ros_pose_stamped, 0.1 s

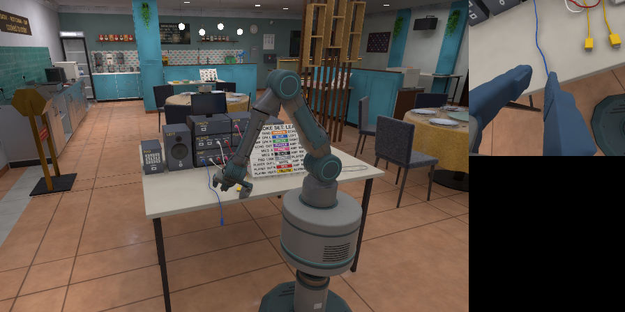R 175 420 895, 76 10 -65, -27 -85 -45, 24. Base. Camera -1010 593 1511, 92 -18 -36, -19 -98 -1
pose: {position: {x: 0.1750, y: 0.4205, z: 0.8948}, orientation: {x: -0.879, y: 0.224, z: -0.389, w: 0.158}}
gripper: {position: 0.0242}
base: {forward: 0.0000, left: 0.0000, turn_left: 0.000}

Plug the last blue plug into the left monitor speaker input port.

pose: {position: {x: 0.1605, y: 0.4192, z: 0.8806}, orientation: {x: -0.891, y: 0.165, z: -0.400, w: 0.134}}
base: {forward: 0.0000, left: -0.0001, turn_left: 0.000}
